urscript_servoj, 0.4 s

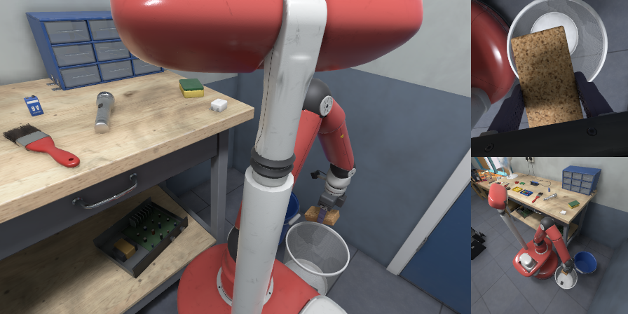R joints 80 21 -19 125 11 36 -110, 21 -389 479, 0 1 -100, 7 -100 -1, 61. Torso joints 185. Camera -176 332 1168, 56 -60 -57, -71 -71 6
servoj([1.3895, 0.3609, -0.3251, 2.1853, 0.1952, 0.6288, -1.9258])
rq_move(113)
set_torso([0.185])

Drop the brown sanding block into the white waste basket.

servoj([1.5051, 0.6200, -0.2048, 2.1810, 0.3147, 0.3719, -2.0301])
rq_move(142)
